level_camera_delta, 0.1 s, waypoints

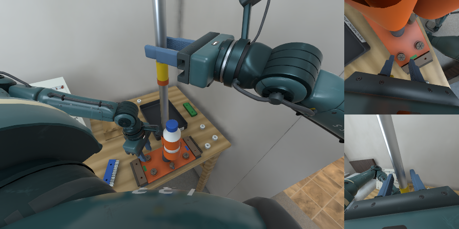R -22 108 287, -83 4 56, 56 0 83, 44. L -102 502 280, 14 99 -4, -29 0 -96, 40. Base. Head 32 46. Camera 566, 0 72 70, 100 0 0

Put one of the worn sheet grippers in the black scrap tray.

R500500500500500500460 L500500500 B500500500 E499500
